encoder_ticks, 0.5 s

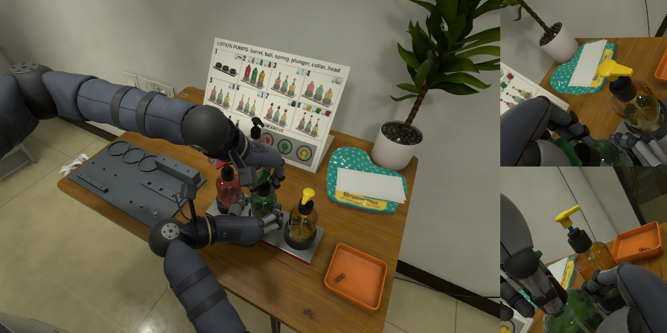R joints 14 -1 -55 100 -67 -108 153, 495 -77 83, 93 -12 -35, -12 -99 0, 53, tips 13 13 124, 24 80 126, 7 81 125, -10 42 56, -22 41 51. L joints 87 17 -93 104 56 -64 56, 497 -79 139, 0 0 -100, -78 63 0, 20, tips 8 -28 124, 22 -62 125, 4 -65 126, -13 -56 121, -27 -59 110. Torso joints 624. Base. Camera 136 -197 604, 64 27 -72, 37 -93 -1
2208,2041,1417,3190,1288,815,3788,53,13,13,124,24,80,126,7,81,125,-10,42,56,-22,41,51,3033,2246,987,3236,2682,1322,2690,20,8,-28,124,22,-62,125,4,-65,126,-13,-56,121,-27,-59,110,624,0,0,2048

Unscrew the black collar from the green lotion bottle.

2209,2038,1418,3190,1285,810,3786,38,19,56,111,22,58,121,6,59,119,-11,42,56,-21,41,52,3017,2066,1005,3141,2623,889,3281,5,21,-55,114,20,-46,119,4,-55,122,-13,-56,121,-27,-59,110,622,0,0,2048
